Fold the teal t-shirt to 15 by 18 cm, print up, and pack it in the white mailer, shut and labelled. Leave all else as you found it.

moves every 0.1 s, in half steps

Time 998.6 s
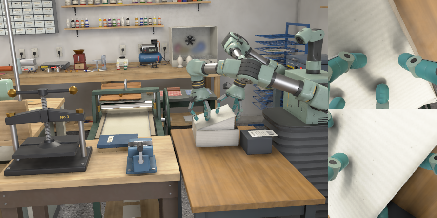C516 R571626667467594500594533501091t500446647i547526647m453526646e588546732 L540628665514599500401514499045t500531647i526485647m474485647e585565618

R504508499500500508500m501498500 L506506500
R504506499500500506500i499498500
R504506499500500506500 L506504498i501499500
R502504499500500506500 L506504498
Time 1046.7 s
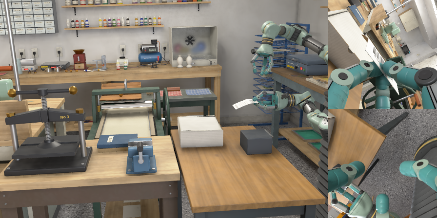C516 R626587733477593473597525504049t500467647i529516647m472516647e691542796 L604612670400499498501400500000t500509646i506497646m494497647e668624602

L501498498e460414491
Le461410497
Le465410502
Le471418507
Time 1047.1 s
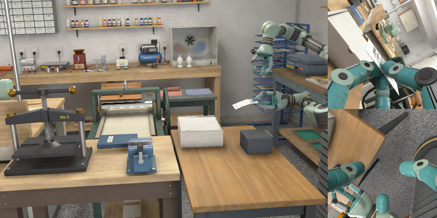C516 R626587733477593473597525504049t500467647i529516647m472516647e691542796 L604612669400499498501400500000t500509646i506497646m494497647e662609601

hold
hold
hold
hold
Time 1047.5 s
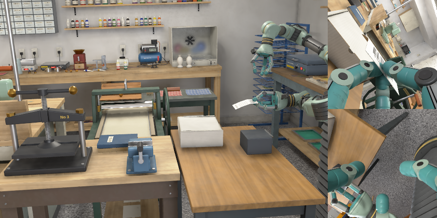C516 R626587733477593473597525504049t500467647i529516647m472516647e691542796 L604612669400499498501400500000t500509646i506497646m494497647e660603601

hold
B505500500
B514500500
B524500500
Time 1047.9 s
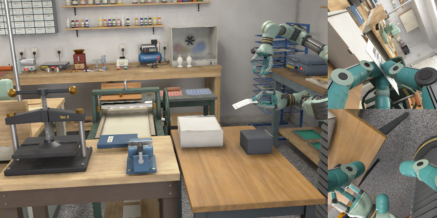C516 R625587733476593473597526504049t500467647i529516647m472516647e689542796 L603611669400499498501400500000t500509646i506497646m494497647e657603601

B533500500
B541500500
B548500500
B551500500
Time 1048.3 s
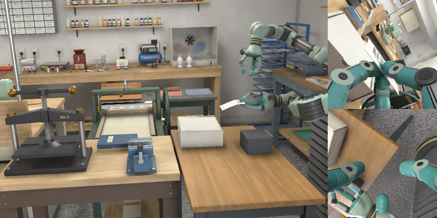C516 R608588732477594473597525504049t500467647i529516647m472516647e673542794 L586612668400500498500400500000t500509646i506497646m494497647e641603600

B553500501
B552500501
B549500500
B544500500
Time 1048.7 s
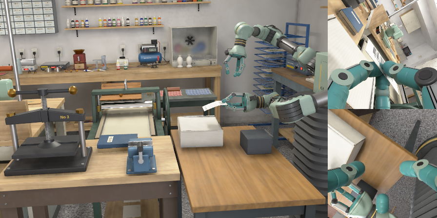C516 R586588730477594473597525504049t500467647i529516647m472516647e652542793 L564612666400500498500400500000t500509646i506497646m494497647e620603598

B538500500
B530500500
B520500500
B509500500
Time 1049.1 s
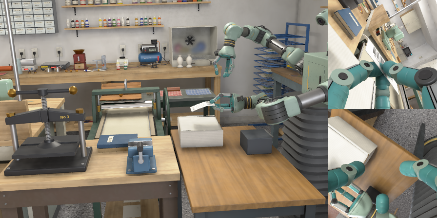C516 R573588729477594473597525504049t500467647i529516647m472516647e639542793 L551612665400500498500400500000t500509646i506497646m494497647e608603597

R508494498
hold
hold
hold
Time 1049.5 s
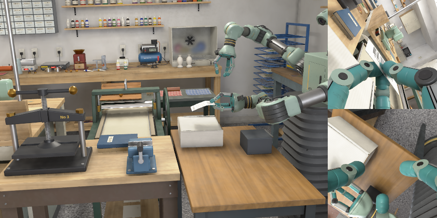C516 R575587729476593473597526504049t500467647i529516647m472516647e639542792 L552611665400499498501400500000t500509646i506497646m494497647e607603597

hold
hold
hold
hold
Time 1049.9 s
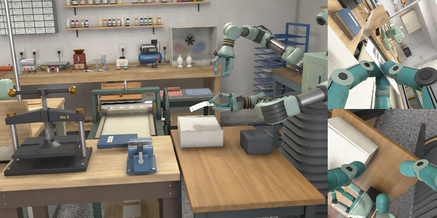C516 R573587729477594473597525504049t500467647i529516647m472516647e639542792 L551612665400500498500400500000t500509646i506497646m494497647e607603597

hold
hold
hold
R494498493t500502500i498499500m502499500
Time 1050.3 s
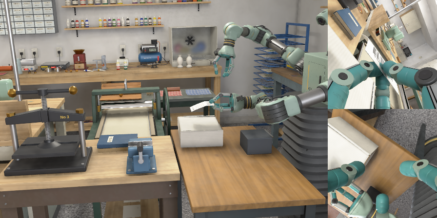C516 R573587729477593473597525504049t500467647i529516647m472516647e639542792 L551612665400500498500400500000t500509646i506497646m494497647e607603597

R486500488t500505500i495497500m504497500
R472502477502500499500m504497500 L501498498499500498500
R459506468t500505500i496498500m504498500 L499502498
R443508457504502499500t500506498i492495497m509495497 L498504499501500496500
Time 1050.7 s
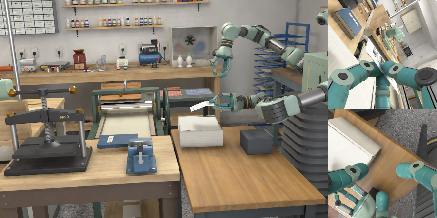C516 R569588726477594474597525504039t500473646i524514647m476514647e635540789 L551612665400500498500400501000t500509646i506497646m494497647e607603597

R431512450t500502500i499499500m502499500 L498504499501500496500
R422514442504502501500 L498504501500500494500
R419516439504502501500 L498506501500500494500
R417516433504502501500 L496506501500500494500
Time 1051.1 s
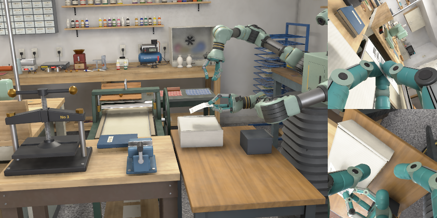C516 R556591717477595476597524504034t500475646i522512647m478512646e623539777 L550614666400504498496400501000t500509646i506497646m494497647e607603597

R417518431504504501500 L496508501502500491500
R420520428504502501500 L496508499502500491500
R425520431504502501500 L496508499502500491500
R435520432504502501500 L496508499500500492500
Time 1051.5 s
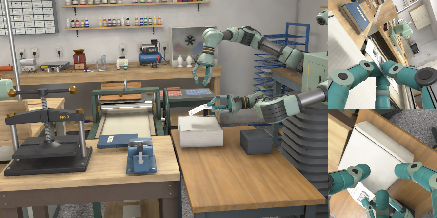C516 R542595705478595479597523503035t500474646i523513647m478513647e611540760 L549616666400509498491400500000t500509646i506497646m494497647e607602598

R445520435504502501500 L494508502500500492500
R456522436504502501500 L496508501500500492500
R464526436504502501500 L496508501502500491500
R469532432504502501500 L496508501502500491500
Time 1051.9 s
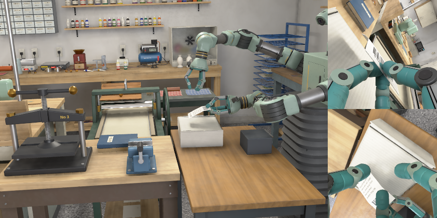C516 R533599694478596482597523502035t500474646i523513647m478513647e604543746 L548618666401514498486401500000t500509646i506497646m494497647e606601598

R472536427504504501500 L494508502500500492500
R472542423 L496506501500500492500
R472542423504502501500 L496506499
R476542426504502501500 L496506499500500494500
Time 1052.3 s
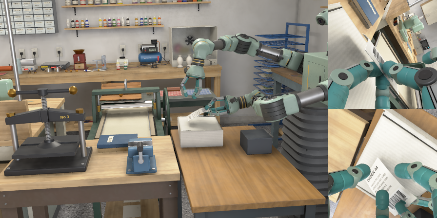C516 R527606681478596484597522501035t500474646i523513647m478513647e599549731 L546620666402519498481402500000t500509646i506497646m494497647e606601598

R479540431504502501500 L496504499500500494500
R481536439 L498504501
R486532448502502499500 L501502502501502496500
R490524461
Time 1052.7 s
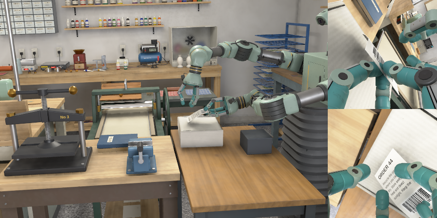C516 R523613670478597487598522501035t500474646i523513647m478513647e597556716 L545621667402522498478402499000t500509646i506497646m494497647e606600598

R496516472
R500506485501500502500 L502498499
hold
hold
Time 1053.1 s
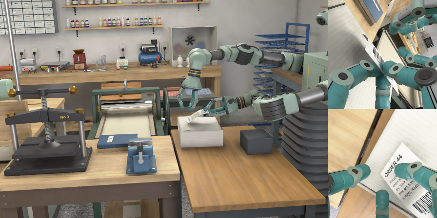C516 R522615666478597487598522501035t500474646i523513647m478513647e597559709 L545621666403522499478402499000t500509646i506497646m494497647e606600598

L502498501
hold
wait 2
R507498502
R509498503
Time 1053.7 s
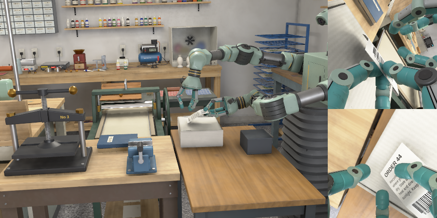C516 R522615666478597487598522501035t500474646i523513647m478513647e597559710 L545621666402522499478402499000t500509646i506497646m494497647e606600598

hold
hold
hold
hold
L502498499499500498500
